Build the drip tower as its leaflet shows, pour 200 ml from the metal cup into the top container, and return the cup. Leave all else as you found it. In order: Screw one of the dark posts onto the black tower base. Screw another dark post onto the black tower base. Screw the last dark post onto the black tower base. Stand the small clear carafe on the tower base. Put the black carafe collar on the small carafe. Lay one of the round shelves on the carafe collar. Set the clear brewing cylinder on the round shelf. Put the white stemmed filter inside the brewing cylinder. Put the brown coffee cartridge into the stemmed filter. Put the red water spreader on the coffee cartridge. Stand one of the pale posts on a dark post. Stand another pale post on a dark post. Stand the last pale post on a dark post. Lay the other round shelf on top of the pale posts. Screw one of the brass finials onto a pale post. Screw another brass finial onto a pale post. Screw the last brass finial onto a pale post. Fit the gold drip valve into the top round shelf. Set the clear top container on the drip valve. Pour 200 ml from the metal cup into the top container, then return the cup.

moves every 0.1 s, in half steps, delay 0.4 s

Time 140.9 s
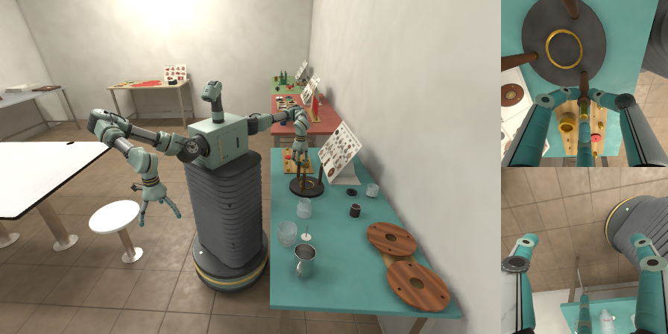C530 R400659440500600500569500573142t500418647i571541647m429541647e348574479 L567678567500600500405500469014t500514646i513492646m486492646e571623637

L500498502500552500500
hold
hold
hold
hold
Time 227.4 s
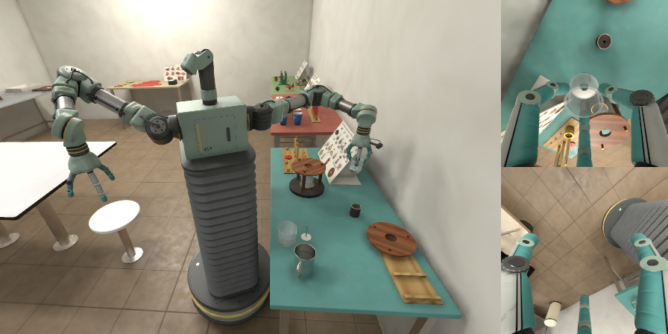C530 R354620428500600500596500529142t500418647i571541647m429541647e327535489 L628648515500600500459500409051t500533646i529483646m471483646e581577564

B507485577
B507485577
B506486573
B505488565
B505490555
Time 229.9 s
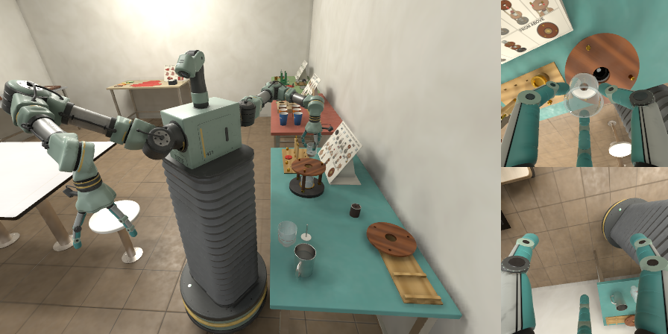C530 R391620379500600500571500571142t500418647i571541647m429541647e340535419 L581648558500600500507500400051t500533646i529483646m471483646e530578605

hold
L498498500t500488496i482510493m519508493
hold
hold
L500498502498500502500
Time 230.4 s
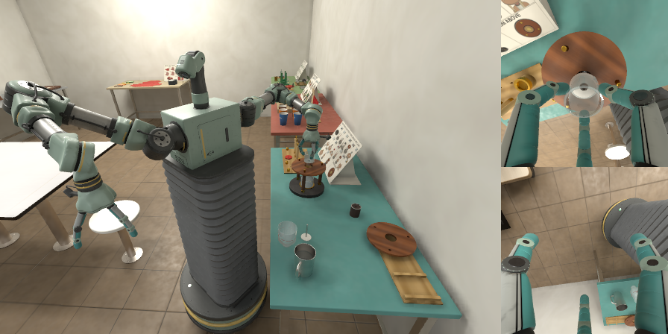C530 R391620379500600500571500571142t500418647i571541647m429541647e340536420 L577655550500600500508500400051t500533646i529483646m471483646e534581603

L500500506492500504500
L502504508486500506500i480510492m519509493
L502506512482500509500
L502506512480500509500
L502506512480500509500
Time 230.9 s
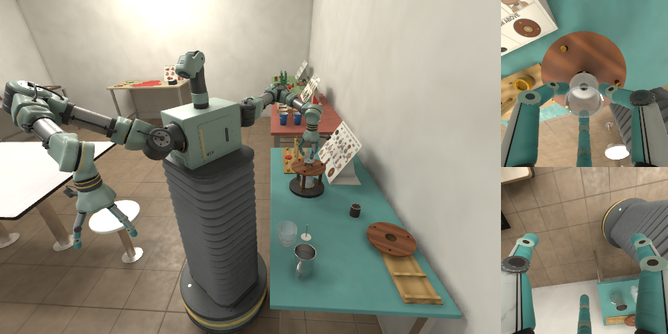C530 R391620379500600500571500571142t500418647i571541647m429541647e340536420 L577655550500600500508500400051t500533646i530483646m471482646e534581603

L502506510482500507500
L502506506
L500506504494500502500
L500508502
L500506504
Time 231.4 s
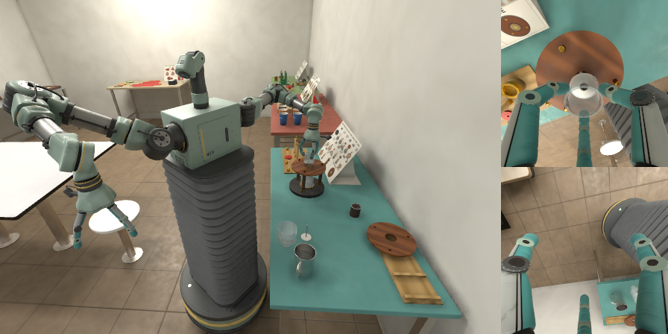C530 R391620379500600500571500571142t500418647i571541647m429541647e340536420 L578657552494599487509488401051t500533646i530483646m471482646e531582605

L502502506
L502500510
L502498508502500498500
L498498504506500496500
L496498498514500494500
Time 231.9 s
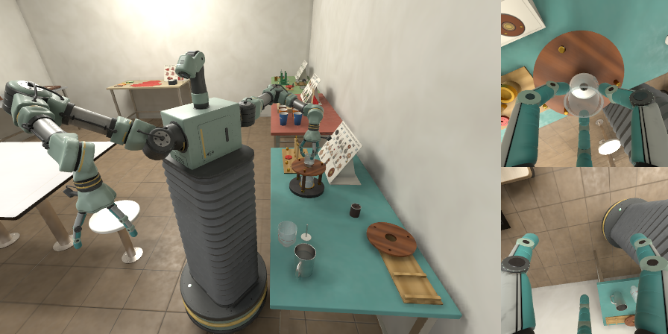C530 R391620379500600500571500571142t500418647i571541647m429541647e340536420 L579659552492598483509484402051t500533646i530483646m471482646e531582605

L494498492518500491500
L494498488522500489500
L494498488520500489500t500486496i479510492m520510493
L494498490518500491500
L494498490514500494500
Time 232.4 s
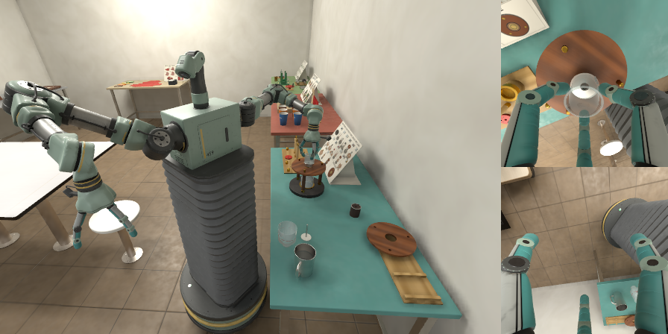C530 R391620379500600500571500571142t500418647i571541647m429541647e340536420 L579659553494599486508486401051t500533646i529483646m471483646e531582605

L494500492
L494502492
L496504496
L496506498t500488496i481510493m519509493e502510500
L498508500
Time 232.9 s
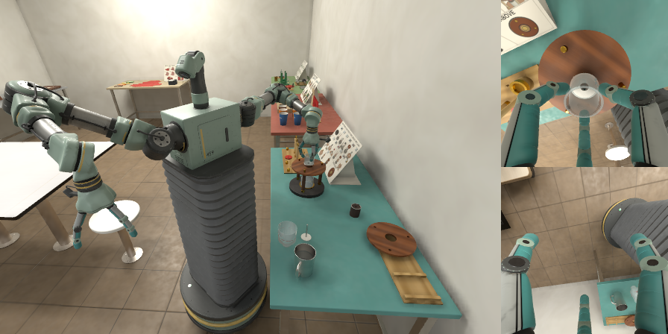C530 R391620379500600500571500571142t500418647i571541647m429541647e340536420 L578660551500600499508499400051t500533646i529483646m471483646e534581603

L498508500
L498508500
L498508500
L498506500
L498506500
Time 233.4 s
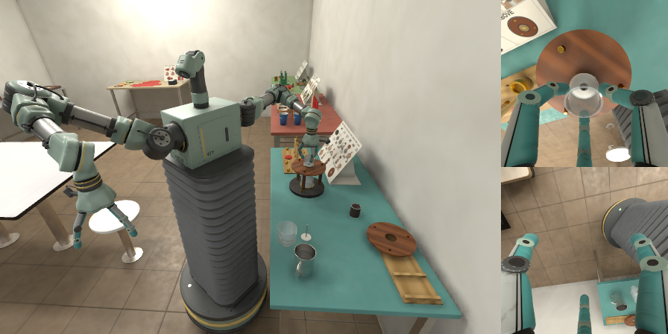C530 R391620379500600500571500571142t500418647i571541647m429541647e340535420 L577661550500600501508501400051t500533646i529483646m471483646e535582602

L498502500
hold
hold
hold
L500498500
hold
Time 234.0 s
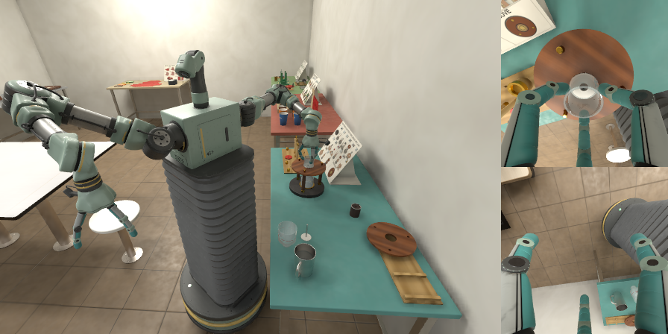C530 R391620379500600500571500571142t500418647i571541647m429541647e340535419 L577663550501600501508501400051t500532646i529482646m471482646e536582602

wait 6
Lt500492498i486507496m514507496
Lt500498499i496502499m504502499
Lt500501500i501500500m499500500
Lt500502500i502499500m498499500
Lt500503500i503499500m497498500
Lt500505500i503498500m497498500
Lt500507500i505497500m494497500
Lm496498500
Lt500504500
hold
Li501500500
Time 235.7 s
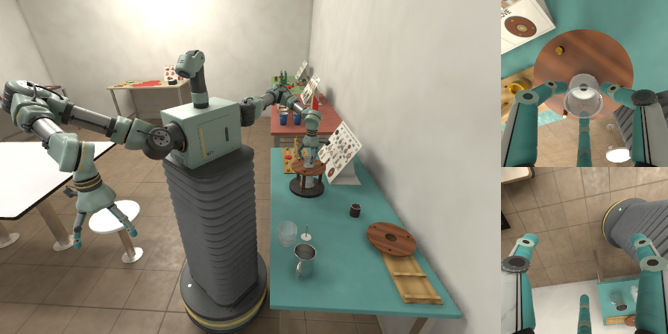C530 R391620379500600500571500571142t500418647i571541647m429541647e340535419 L578663550500600501508501400059t500536646i533481646m467480646e536582602

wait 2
L496482502
L496464500
L496448496
L495444484
L492448456
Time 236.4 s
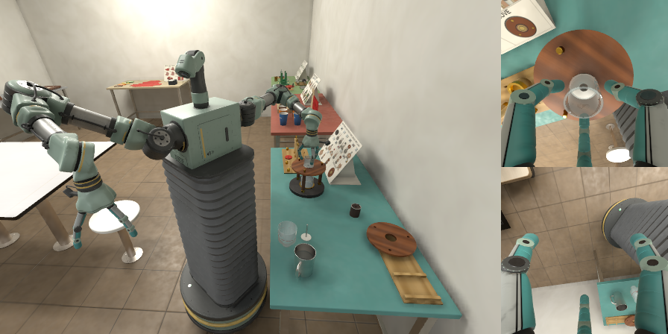C530 R391620379500600500571500571142t500418647i571541647m429541647e340535419 L578663550500600501508500400069t500542646i537479646m464479646e536582602

L491458424t500497500i497502500m503502500
L488476392500504500500t500489500i490506500m510506500
L485492372500506500500i490506500
L481508365500508500500t500489500i490506500m510506500
L477520363500506500500t500489500i490506500m510506500
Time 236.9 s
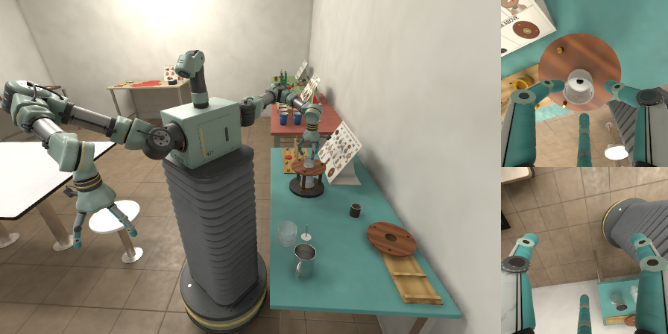C530 R391620379500600500571500571142t500418647i571541647m429541647e340535419 L577653546501600500508500400069t500542646i537479646m464479646e536580602

L473534367500506500500t500489500i490506500m510506500
L469544371498506500500t500498500i496502499m503502499
L468554377498508500500t500490496i486508494m513508494e582530383
L466558379498508500500t500499500i498501499m502501499e572538379
L466558379500508500500t500489497i487507495m512507495e566540374
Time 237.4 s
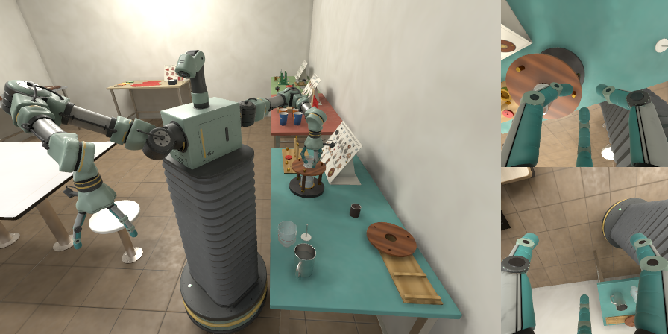C530 R391620378500600500571500571142t500418647i571541647m429541647e340535419 L574654519501600501504501400038t500527646i524486647m477486646e554584588

L464558377500506500500t500502502i503498503m496498503e557544366
L464556375498506500500t500497499i496502499m503502499e545548362
L464554375498506500500t500491496i488507494m512507494
L464552375498508500500t500499500i499501500m501500500
L466554377498508500500t500504503i507496504m494496504
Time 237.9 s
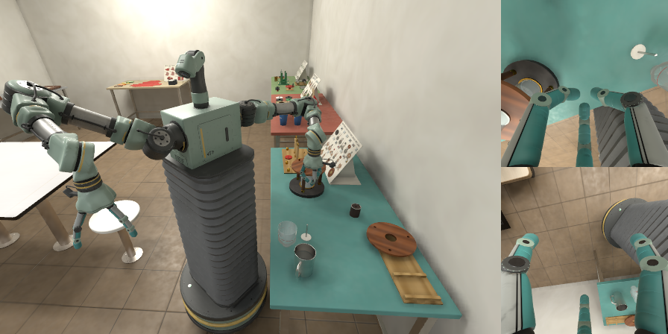C530 R391620379500600500571500571142t500418647i571541647m429541647e340535420 L568665493500600501499501400014t500517644i512493643m487493643e571591564

L466556381498508500500
L468554389498506500500
L475550411i503498501m497499501
L482540439500504498500t500501500
L491526468
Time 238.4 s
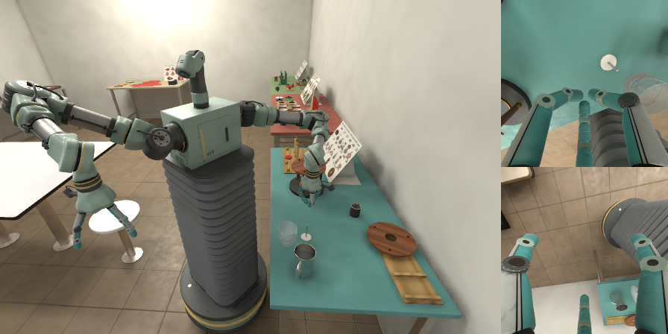C530 R391620378500600500571500571142t500418647i571541647m429541647e340535420 L561677467500600501494501400015t500517645i512493645m487492645e579601535

hold
L500502498498500500500
hold
hold
hold
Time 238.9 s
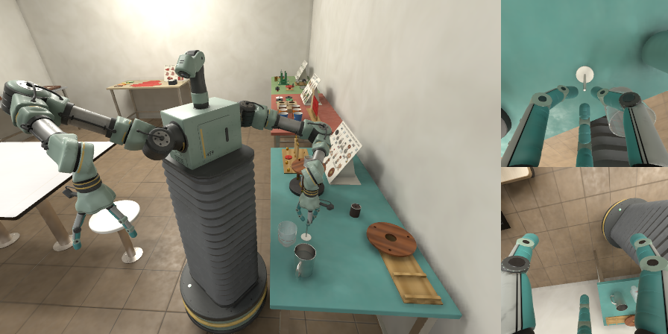C530 R391620378500600500571500571142t500418647i571541647m429541647e340535420 L556687451500600501490501400024t500520647i517490647m483490647e577610516

hold
hold
L500498504
hold
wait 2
L500510504
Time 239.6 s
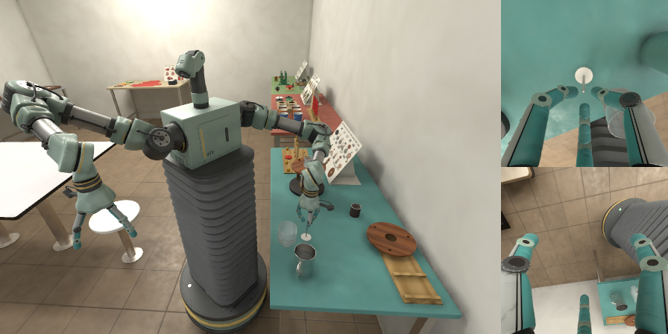C530 R391620378500600500571500571142t500418647i571541647m429541647e340535420 L556687451500600500491500400024t500520647i517490647m483490647e577610515

L500522504
L500530504
L500530502
L502526502
L500522502
L500514502
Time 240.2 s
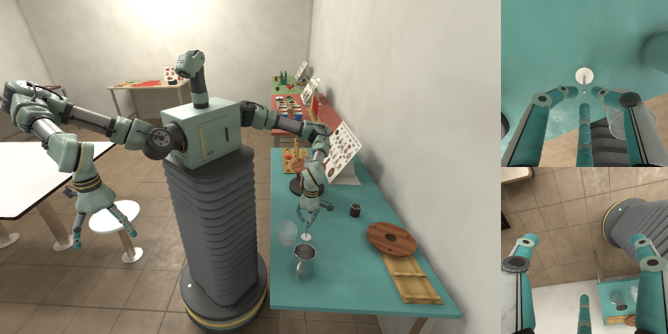C530 R391620378500600500571500571142t500418647i571541647m429541647e340535420 L557689451500600500491500400024t500520647i517490647m483490647e577611516

hold
L500500502
hold
Lt500495500i495503500m505502500
hold
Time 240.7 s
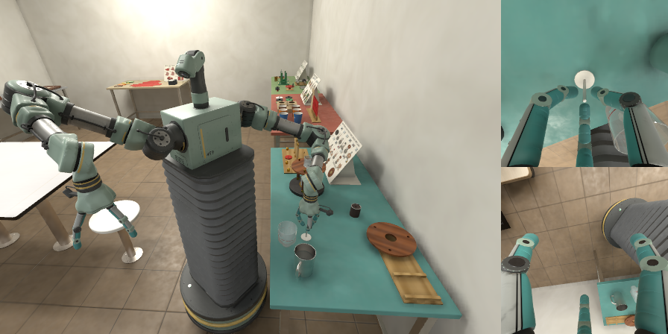C530 R391620378500600500571500571142t500418647i571541647m429541647e340535420 L557694451500600500491500400024t500520647i517490647m483490647e576614515

Lt500495500i495503500m505502500
Lt500495500i495503500m505503500
Lt500495500i495503500m505503500
Lt500498499i497502499m502502499
Lt500495497i493504496m506504496
Lt500498499i497502498m503502498
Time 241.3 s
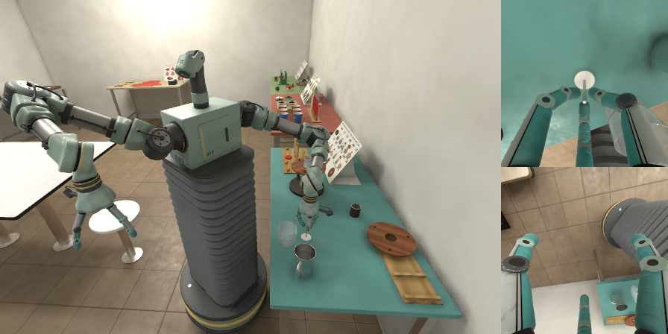C530 R391620378500600500571500571142t500418647i571541647m429541647e340535420 L557695451500600500491500400015t500515647i513492647m487492647e576614515

Lt500495499i493504497m506504498
Lt500492497i490506495m510506495
Lt500491495i488507493m512506493
Lt500492496i490506494m511506494
Lt500494497i492505495m509505495
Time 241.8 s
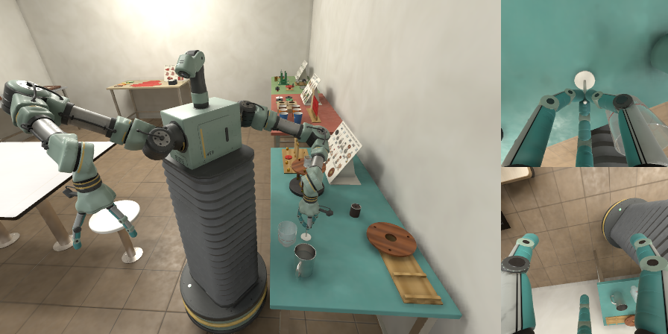C530 R391620378500600500571500571142t500418647i571541647m429541647e340535420 L557695451500600500491500400004t500511645i508496646m491495645e576614515

Li492504495m507505495
L500494502t500495498i493504496m507504496
L500478504m506504496
L500456510i494503497m506503497
L503430528
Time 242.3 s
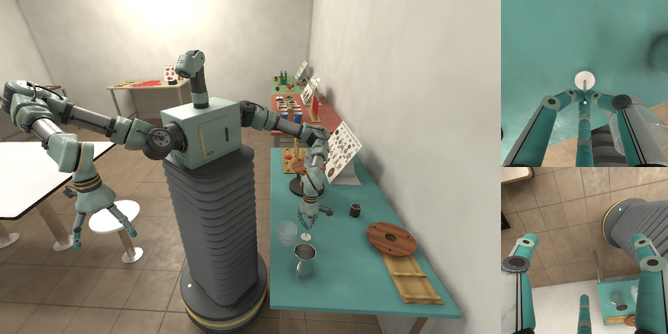C530 R391620378500600500571500571142t500418647i571541647m429541647e340535420 L557695451500600500491500400001t500509646i507496646m493496646e576614515

L508414552t500496498i495503497
L513406578m505503497
L517406597t500497498i496503497
L520410609i496502498m504502498
L522414611
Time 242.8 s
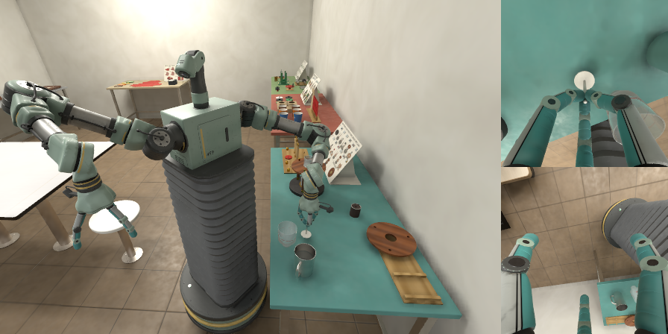C530 R391620378500600500571500571142t500418647i571541647m429541647e340535420 L557691452500600500491500400002t500510646i507496646m492496646e577611517

L526414609t500495498i495503497m506503497
L528410605t500494497i493504496m507504496
L534406601
L536404599
L538408601t500495498
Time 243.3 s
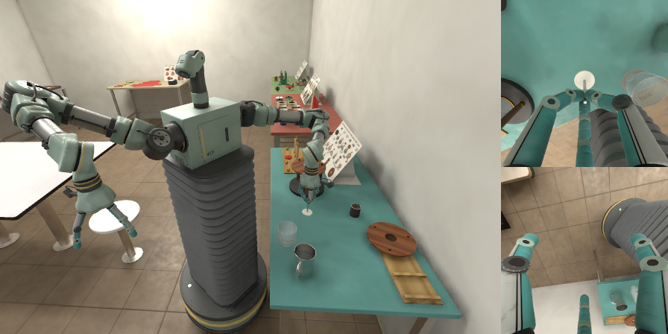C530 R391620379500600500571500571142t500418647i571541647m429541647e340535420 L560670471500600500491500400002t500510646i507496646m492496646e579598538

L536416607
L534430617
L530444625
L525458631t500496498i495504497m506504497
L523466633i495503497m505503497
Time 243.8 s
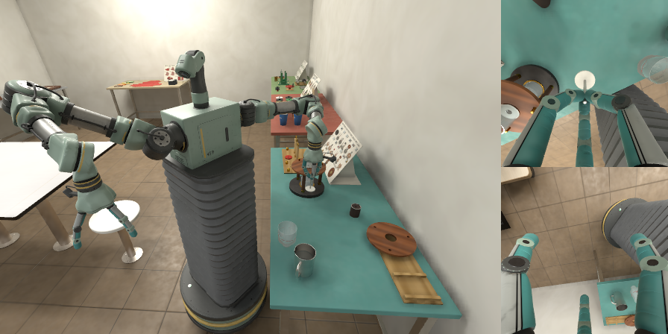C530 R391620379500600500571500571142t500418647i571541647m429541647e340535420 L567651492500600500491500400002t500509646i507496646m492495646e572587562

L519472637
L519478637i496503497e405504587
L517484635t500497498i496503498e405504577
L515492628e410504563
L510500604t500496498e428500549
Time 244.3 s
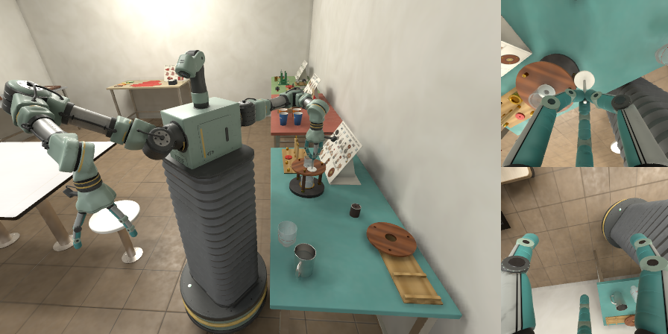C530 R391620379500600500571500571142t500418647i571541647m429541647e340535420 L574640518500600500491500400002t500510646i507496646m492496646e556584586

L507508576t500495497i493503496m506504496e447500532
L502510544t500494497i493504496m507504496
hold
Lt500493497i492505495m508505495
hold
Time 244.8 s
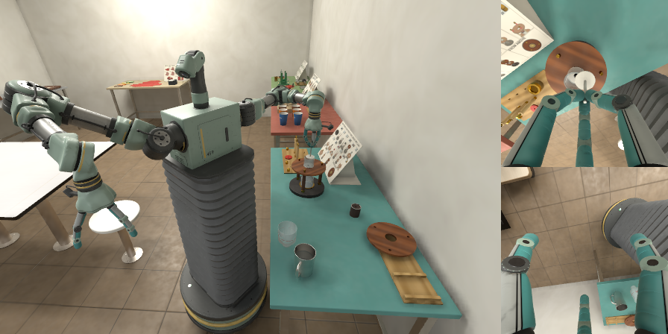C530 R391620379500600500571500571142t500418647i571541647m429541647e340535420 L577637545500600500491500400002t500510646i507496646m492496646e536584602

Lm509505495
Lm508505495
hold
Lt500494497i493504496m507505496
L498496498m507504496
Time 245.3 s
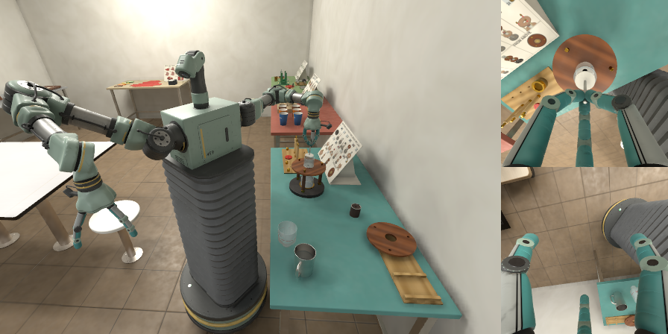C530 R391620379500600500571500571142t500418647i571541647m429541647e340536420 L578639551500600500491500400001t500509646i507496646m492496645e532584604

Lt500495497
Li494504496
L498498500
hold
Lt500493496i492505495m508505495
Lt500492496i491505495m509506494
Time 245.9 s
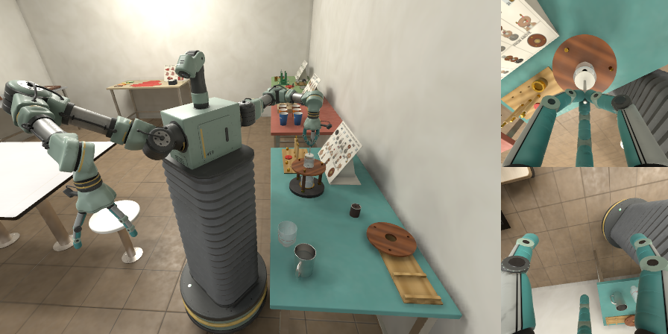C530 R391620379500600500571500571142t500418647i571541647m429541647e340536420 L578639550500600500491500400001t500509646i507496646m492496646e533584604

L498500500m510506494
L498504502i490506494
L498510502
L498512502500500498500
L500512500
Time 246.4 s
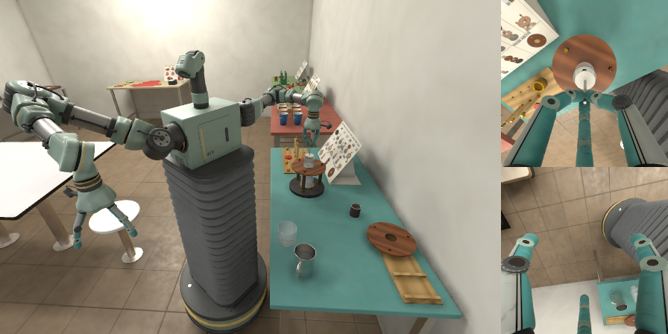C530 R391620379500600500571500571142t500418647i571541647m429541647e340536420 L578639550500600500491500400001t500509645i507496646m493496645e533584604

L500508500
L500508500
L498508500
L498508500i491505495
L498508502
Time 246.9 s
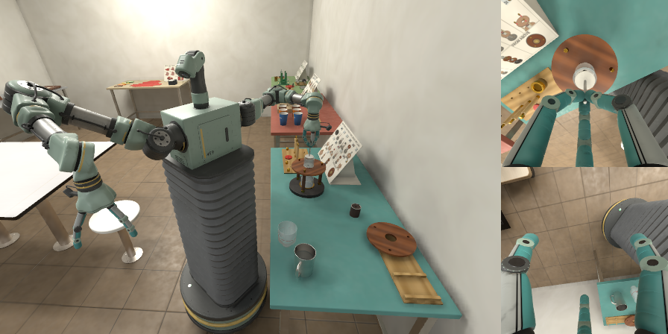C530 R391620379500600500571500571142t500418647i571541647m429541647e340536420 L578641550501600500490500400001t500509645i507496646m493496645e532585604

L498510502
L498512502
L498512500
L498512500
L498512500
